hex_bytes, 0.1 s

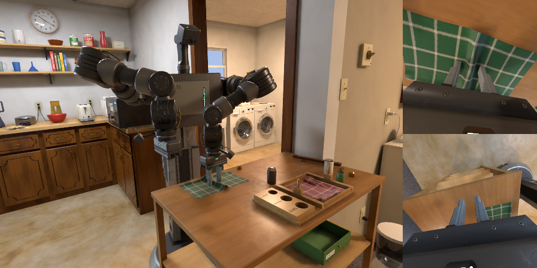R -117 282 686, 0 100 0, -53 0 85, 22. L 39 400 882, 0 100 0, -80 0 -60, 40. Base. Camera 1273, -1 21 98, 100 4 0

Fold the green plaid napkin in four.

800800800800800800CD6800800800800800800AA8800800800
